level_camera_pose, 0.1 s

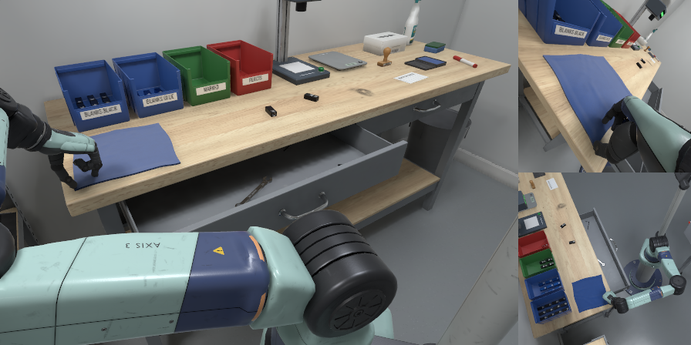R -382 422 575, 0 100 0, 59 0 81, 20, tips 15 22 124, 15 72 125, 6 43 74, -10 40 66, -21 39 59. Camera 596, 0 58 82, 100 0 0
R405606394500600500559500581020t500500500i500500500m500500500r500500500l500500500

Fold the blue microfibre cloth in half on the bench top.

R404607394500600500559500581021i499500500m500500499
